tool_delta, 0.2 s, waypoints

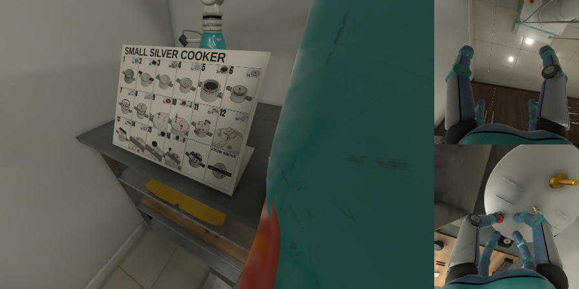R -14 127 534, 0 100 0, 72 0 69, 34, tips 0 -24 123, 24 0 123, 0 24 123, -24 0 123. L -344 140 -231, 0 100 0, 87 0 50, 126, tips 0 73 123, 73 0 123, 0 -73 123, -73 0 123. Base. Head -60 38. Camera 295, 0 62 79, 100 0 0

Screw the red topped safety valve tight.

R507503498500500483501t500500500i500500500m500499499r500500500 L500500500 B500500500 E501500
